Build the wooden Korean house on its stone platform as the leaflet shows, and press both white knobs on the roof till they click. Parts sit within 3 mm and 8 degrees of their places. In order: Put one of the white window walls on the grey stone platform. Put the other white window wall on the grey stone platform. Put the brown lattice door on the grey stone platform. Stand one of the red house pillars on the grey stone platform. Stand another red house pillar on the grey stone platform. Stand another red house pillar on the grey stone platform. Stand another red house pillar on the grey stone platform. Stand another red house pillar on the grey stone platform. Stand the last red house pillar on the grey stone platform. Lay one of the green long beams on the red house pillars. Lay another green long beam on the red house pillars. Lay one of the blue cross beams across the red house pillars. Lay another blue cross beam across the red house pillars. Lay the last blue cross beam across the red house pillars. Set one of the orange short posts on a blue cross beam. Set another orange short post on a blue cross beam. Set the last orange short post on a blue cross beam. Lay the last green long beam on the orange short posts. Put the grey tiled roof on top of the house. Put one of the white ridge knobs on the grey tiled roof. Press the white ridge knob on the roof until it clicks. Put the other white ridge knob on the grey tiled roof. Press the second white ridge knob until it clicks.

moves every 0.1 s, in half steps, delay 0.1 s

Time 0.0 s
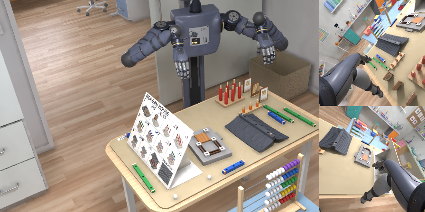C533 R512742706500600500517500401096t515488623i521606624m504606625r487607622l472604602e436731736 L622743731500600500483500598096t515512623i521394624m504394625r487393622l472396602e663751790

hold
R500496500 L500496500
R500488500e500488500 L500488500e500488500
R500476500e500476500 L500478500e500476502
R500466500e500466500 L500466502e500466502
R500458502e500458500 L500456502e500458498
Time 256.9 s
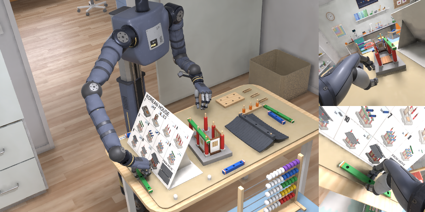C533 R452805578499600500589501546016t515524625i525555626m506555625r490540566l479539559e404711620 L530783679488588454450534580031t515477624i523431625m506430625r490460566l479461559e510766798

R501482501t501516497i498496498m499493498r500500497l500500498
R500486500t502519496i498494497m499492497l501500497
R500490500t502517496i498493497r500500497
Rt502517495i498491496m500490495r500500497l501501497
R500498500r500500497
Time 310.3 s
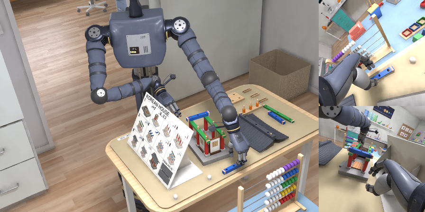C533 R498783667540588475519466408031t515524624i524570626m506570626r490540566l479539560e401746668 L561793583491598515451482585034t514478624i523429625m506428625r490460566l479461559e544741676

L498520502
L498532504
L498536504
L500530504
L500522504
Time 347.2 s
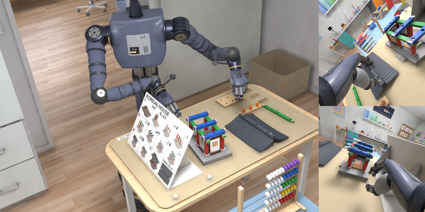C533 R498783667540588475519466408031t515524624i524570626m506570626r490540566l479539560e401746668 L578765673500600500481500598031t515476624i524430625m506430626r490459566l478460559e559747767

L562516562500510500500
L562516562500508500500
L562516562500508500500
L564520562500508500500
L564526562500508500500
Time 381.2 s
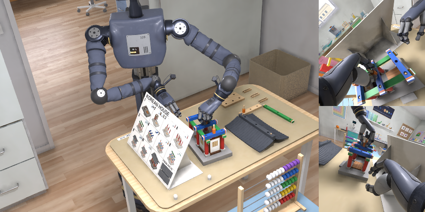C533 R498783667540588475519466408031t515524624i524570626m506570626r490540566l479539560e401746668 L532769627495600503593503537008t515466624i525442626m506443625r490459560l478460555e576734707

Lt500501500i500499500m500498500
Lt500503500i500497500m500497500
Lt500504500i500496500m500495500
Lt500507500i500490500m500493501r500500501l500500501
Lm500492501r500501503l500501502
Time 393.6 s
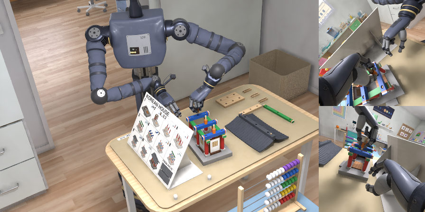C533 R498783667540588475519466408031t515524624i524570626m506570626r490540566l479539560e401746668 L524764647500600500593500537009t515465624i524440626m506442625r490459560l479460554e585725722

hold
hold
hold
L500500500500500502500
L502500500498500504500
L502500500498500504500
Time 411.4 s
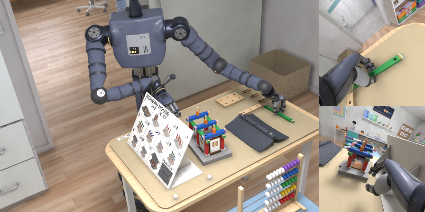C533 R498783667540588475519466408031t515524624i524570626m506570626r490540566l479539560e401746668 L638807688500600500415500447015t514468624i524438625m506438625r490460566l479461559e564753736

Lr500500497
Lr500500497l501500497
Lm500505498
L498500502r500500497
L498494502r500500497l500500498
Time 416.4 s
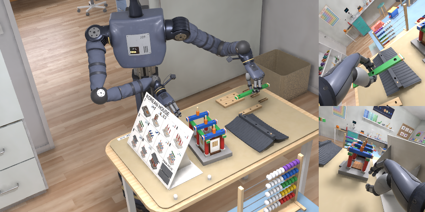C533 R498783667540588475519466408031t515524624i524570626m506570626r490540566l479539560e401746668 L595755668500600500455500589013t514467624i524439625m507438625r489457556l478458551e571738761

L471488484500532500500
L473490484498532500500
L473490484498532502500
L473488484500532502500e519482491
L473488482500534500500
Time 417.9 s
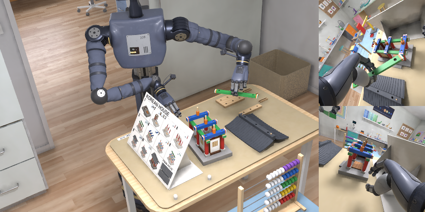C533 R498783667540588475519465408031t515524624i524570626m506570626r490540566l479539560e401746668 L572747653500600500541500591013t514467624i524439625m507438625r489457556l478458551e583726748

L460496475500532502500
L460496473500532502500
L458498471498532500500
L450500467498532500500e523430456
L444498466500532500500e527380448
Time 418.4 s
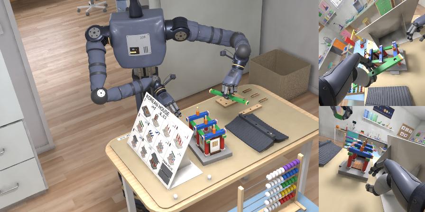C533 R498783667540588475519465408031t515524624i524570626m506570626r490540566l479539560e401746668 L561747646500600500566500575013t514467624i524439625m507438625r489457556l478458551e589715738

Re498496502 L452498471500526500500e520328446
L468502476498516500500e500326446
L466508476500514502500e486380439
L472500474498512500500e484434447
L462506472500518500500
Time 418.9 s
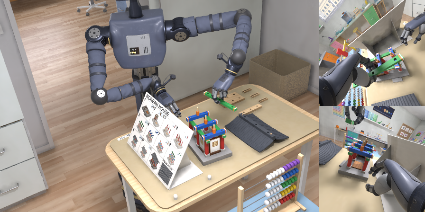C533 R498783667540588475519466408031t515524624i524570626m506570626r490540566l479539560e401747668 L550747638501600501581499559013t514467624i524439625m507438625r489457556l478458551e591678723

L450508465498524500500
L439514464498528500500
L438524468500524500500
L450532477500518502500
L471534488
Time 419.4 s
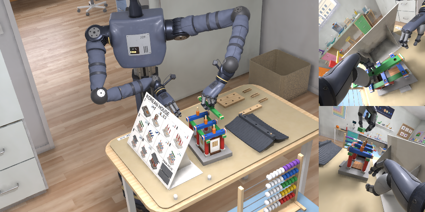C533 R498783667540588475519466408031t515524624i524570626m506570626r490540566l479539560e401746668 L536751629501600501591498541013t514467624i524439625m507438625r489457556l478458551e585669703

L488528495
hold
L498502500
hold
hold
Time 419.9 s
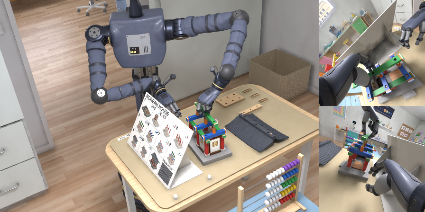C533 R498783667540588475519466408031t515524624i524570626m506570626r490540566l479539560e401746668 L532756627500600500593500537013t514467624i524439625m507438625r489457556l478458551e583671697

hold
hold
hold
hold
hold
L498502502500498500500
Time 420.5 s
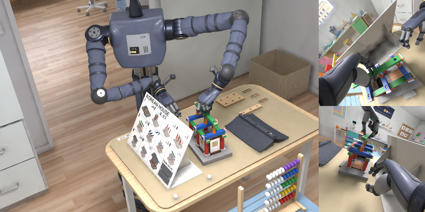C533 R498783667540588475519466408031t515524624i524570626m506570626r490540566l479539560e401746668 L532756627500600500593500537013t514467624i524439625m507438625r489457556l478458551e583671697

L498502502500498502500
L500502502500498502500
hold
hold
hold
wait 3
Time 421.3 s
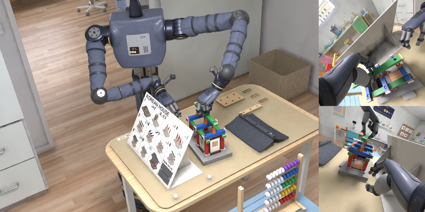C533 R498783667540588475519466408031t515524624i524570626m506570626r490540566l479539560e401746668 L532757628499600500592500538013t514467624i524439625m507438625r489457556l478458551e583671698

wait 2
L498500500
L498502500
L498504498
L500504498
L500504500
L500504500
L500504500
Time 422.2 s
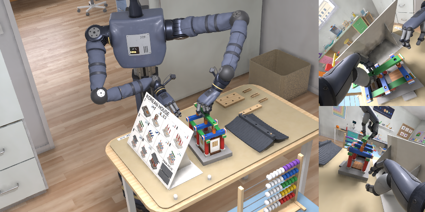C533 R498783667540588475519466408031t515524624i524570626m506570626r490540566l479539560e401746668 L532758627499600500592500539013t514467624i524439625m507438625r489457556l478458551e583671697

L500504500
L500504500
L500504500
hold
Lt503489496i500506498m499507497
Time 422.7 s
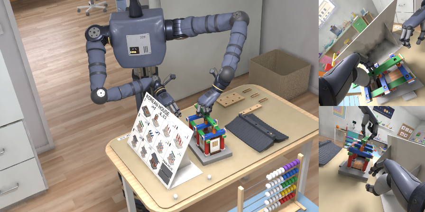C533 R498783667540588475519466408031t515524624i524570626m506570626r490540566l479539560e401746668 L532759627499600500592500539013t514467624i524439625m507438625r489457556l478458551e583672697

hold
hold
hold
hold
L498502502
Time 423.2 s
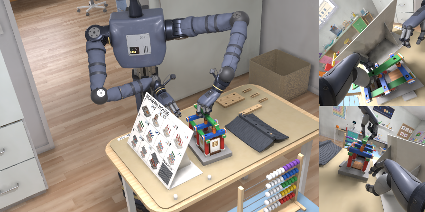C533 R498783667540588475519466408031t515524624i524570626m506570626r490540566l479539560e401746668 L532759627499600500592500538013t515467624i525439625m506439624r489457556l478458551e583672697

L498506502
L500510500t501488497i499505498m499505498
L500510498
L500512500
L500512500
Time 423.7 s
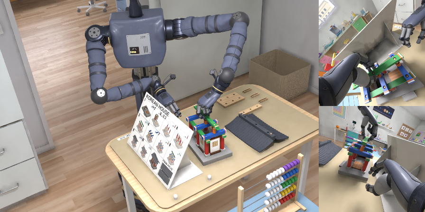C533 R498783667540588475519466408031t515524624i524570626m506570626r490540566l479539560e401746668 L532761627499600500592500538013t515467624i525439625m505439625r489457556l478458551e583673696

L500510500
L500510500
L500508500
L500504500
hold
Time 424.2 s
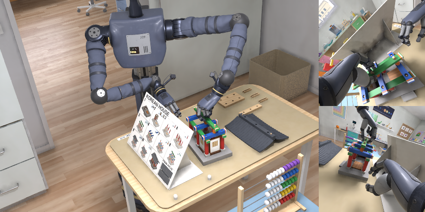C533 R498783667540588475519466408031t515524624i524570626m506570626r490540566l479539560e401746668 L532764627499600501592500538013t515467624i525439625m505439625r489457556l478458551e582674695

Lt500488496
hold
hold
hold
hold
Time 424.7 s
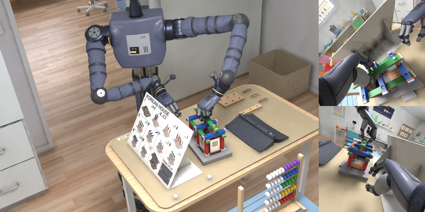C533 R498783667540588475519466408031t515524624i524570626m506570626r490540566l479539560e401746668 L532764627499600500592500538013t514467624i524439625m505439625r489457556l478458551e583674695

hold
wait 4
L498502500
Lt500491498i499504499m500504499
Lt500497499i500501499m500501499
Lt500501500i500499500m500499500
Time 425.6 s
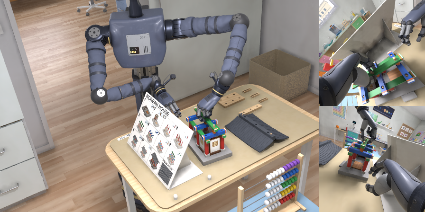C533 R498783667540588475519466408031t515524624i524570626m506570626r490540566l479539560e401746668 L532764627499600500592500539013t514467624i524439625m505439625r489457556l478458551e582674695

Lt500502500i500498500m500498500
Lt500503500i500497500m500497500
Lt500504500i500496500m500496500
Lt501507500i500493500m500493500r500502504l500501504
Lm501494500r500501503l500501503
Lr500502507l501502506
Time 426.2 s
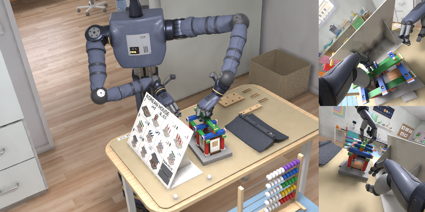C533 R498783667540588475519466408031t515524624i524570626m506570626r490540566l479539560e401746668 L532764627499600500592500538024t514473624i525433625m505433625r490457556l478459551e582674695

Lt500502500i499498500r500501504l500500503
Lr500500504l500500503
Lr500500502l500500502
Lr500500502
Lr500500502
Lr500500502l501500501
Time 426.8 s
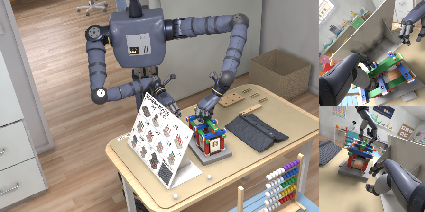C533 R498783667540588475519466408031t515524624i524570626m506570626r490540566l479539560e401746668 L532764627499600500592500538032t515477624i523429625m506429625r490459565l478460558e582674695

L500498500
L500486500r500501501
L500472500l500501501
L500458500
L498452502e501474516
L498458502e499476512
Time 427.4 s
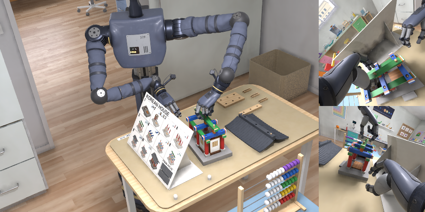C533 R498783667540588475519466408031t515524624i524570626m506570626r490540566l479539560e401746668 L532759627499600500592501539032t515477624i523429625m506429625r490460566l479461560e583672697

L498472500
L500488500
hold
hold
hold
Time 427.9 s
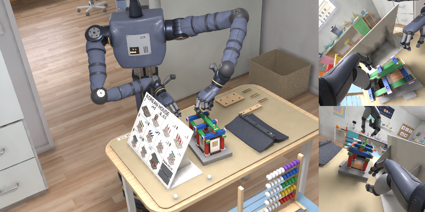C533 R498783667540588475519466408031t515524624i524570626m506570626r490540566l479539560e401746668 L532753627499600500592500539032t515477624i523429625m506429625r490460566l478461560e583669699

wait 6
L506498500
L522496497498498498500
L546492495496494494500
L570490495493492492500e512498531
L594486498493490492500e515500541
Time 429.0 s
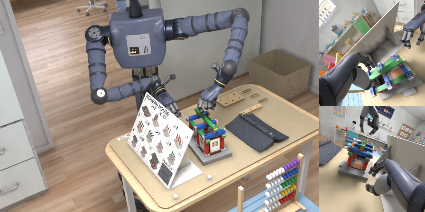C533 R498783667540588475519466408031t515524624i524570626m506570626r490540566l479539560e401746668 L537752627501600499592499540032t515477624i523429625m506429625r490460566l478461560e584669701

L612486502493488490500e519508549
L625490510493488490500e522516555
L632496519493486490500e520522559
L632504531495486492500e520532561
L627514542498488494500e518542557
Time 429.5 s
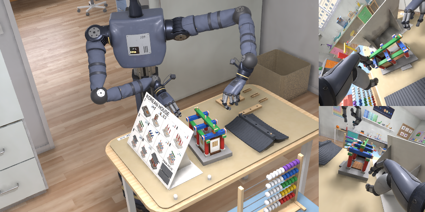C533 R498783667540588475519466408031t515524624i524570626m506570626r490540566l479539560e400746668 L568749628509599493586496550032t515477624i523429625m506429625r490460566l478461560e589673715

L618528548500488496500e513550551
L600544551502490500500e511560541
L578554551504494502500e506564530
L557562548506498504500e503564522
Re500504498 L537568542506502506500e499568510
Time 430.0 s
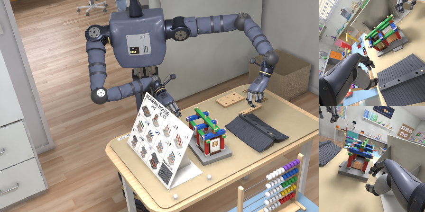C533 R498783667540588475519465408031t515524624i524570626m506570626r490540566l479539560e400745668 L597758641511599493581495558032t515477624i523429625m506429625r490460566l478461560e593688728

L520566531507504508500e496566500
L505560520507506508500e493558492
L495556514507508508500e493550488
L489548509504508506500e493542486
L488534503502508506500e493532486
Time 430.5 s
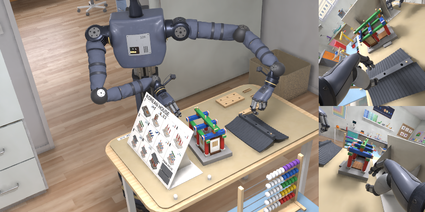C533 R498783667540588475519466408031t515524624i524570626m506570626r490540566l479539560e401746668 L601776649502600498584499554032t515477624i523429625m506429625r490460566l478461560e591706727

L490524501502506504500
L492516501502504502500
hold
hold
hold
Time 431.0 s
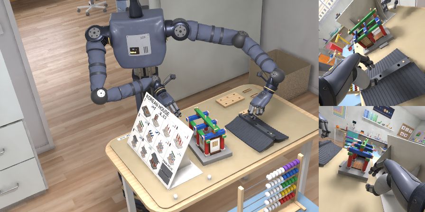C533 R498783667540588475519466408031t515524624i524570626m506570626r490540566l479539560e401746668 L599781649500600500586500550032t515477624i523429625m506429625r490460566l478461560e590710726

hold
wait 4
L500508500
L502516500
L502524500
L500528498
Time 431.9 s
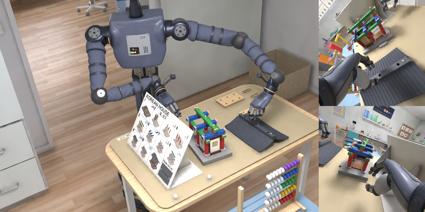C533 R498783667540588475519466408031t515524624i524570626m506570626r490540566l479539560e401746668 L599783649500600500586500551032t515477624i523429625m506429625r490460566l478461560e590711725

L498530498
L498530500
L500524500
L500516498
L500518500
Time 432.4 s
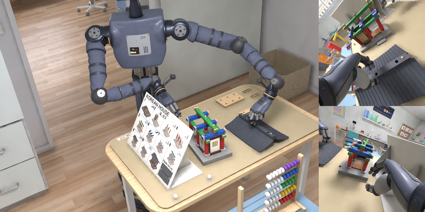C533 R498783667540588475519466408031t515524624i524570626m506570626r490540566l479539560e401746668 L599791649500600500586500551032t515477624i523429625m506429625r490460566l478461560e588717723

L500524500
L498524500
L498518500
L500510500
hold
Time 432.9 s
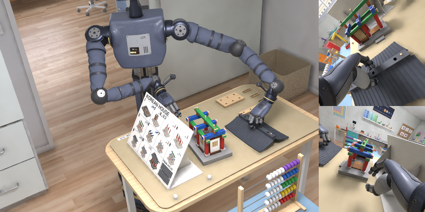C533 R498783667540588475519466408031t515524624i524570626m506570626r490540566l479539560e401746668 L599796649500600500586500551032t515477624i523429625m506429625r490460566l478461560e587721722

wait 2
Lt500492500i500507500m500507500
Lt500489500i500511500m500511500
Lt500489500i500511500m500511500
Lt500498500i500499500m500500499
Lt501491497i499502499m500502498r500500498l501499498
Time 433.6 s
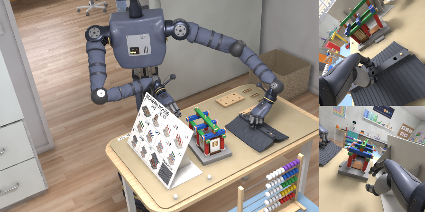C533 R498783667540588475519466408031t515524624i524570626m506570626r490540566l479539560e401746668 L599796649500600500586500551018t515470625i524437626m506437626r490460566l478461560e586721721

Lt502482493i499506497m499506496r500500497
Lt502479492i499509497m499509496l501500497
Lt502481493i499509497r500500497l501500497
Lt502480493i498511497m500511496r500500497
Ll500500498
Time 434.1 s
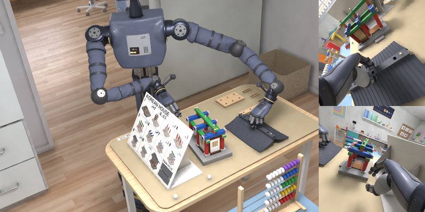C533 R498783667540588475519466408031t515524624i524570626m506570626r490540566l479539560e401746668 L599796649500600500586500551017t515468624i524436625m506436624r490460563l479461557e586721721

Lr500500497l500500498
hold
Lr500499497l500499498
L500496500
L500492502
L500486502r500499498l500499498
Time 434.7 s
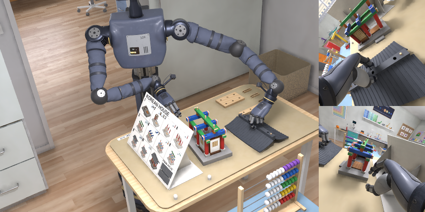C533 R498783667540588475519466408031t515524624i524570626m506570626r490540566l479539560e401746668 L599796649500600500586500551016t515468624i523436625m506436624r490459558l479460553e586721721

L500482502
L498480500
L498480500
L500482500r500498499
L500486500
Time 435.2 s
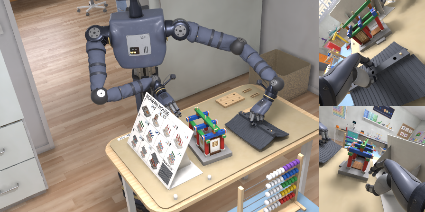C533 R498783667540588475519466408031t515524624i524570626m506570626r490540566l479539560e401746668 L599792649500600500586500551016t515468624i523436625m506436624r490459557l478459551e588718723

hold
L500496500
hold
hold
L498498500
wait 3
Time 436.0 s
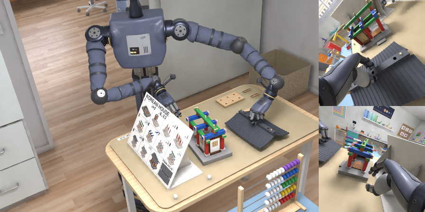C533 R498783667540588475519466408031t515524624i524570626m506570626r490540566l479539560e401746668 L599790649500600500586500551016t515468624i523436625m506436624r490457556l478459551e588717723

L500498500
L500496500
L498484502
L498468502
L496452504
L494440504e515448515
L494436504500502500500
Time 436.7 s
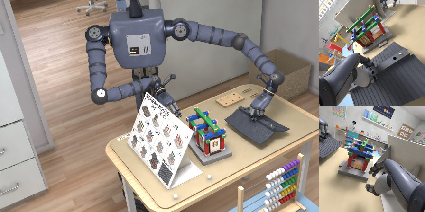C533 R498783667540588475519466408031t515524624i524570626m506570626r490540566l479539560e401746668 L599783649500600500586500551016t515468624i523436625m506436624r490457556l478459551e590713725

L494436502
L490436501
L488436499
L482436499500502500500
L478438497500504500500
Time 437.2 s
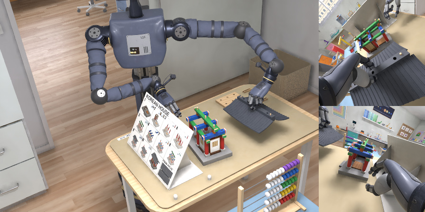C533 R498783667540588475519466408031t515524624i524570626m506570626r490540566l479539560e401746668 L596766650500600500587500550016t515468624i523436625m506436624r490457556l478459551e592698728

L472440496
L465444492500504502500
L461448491t501480493
L459452489500504500500
L453458487
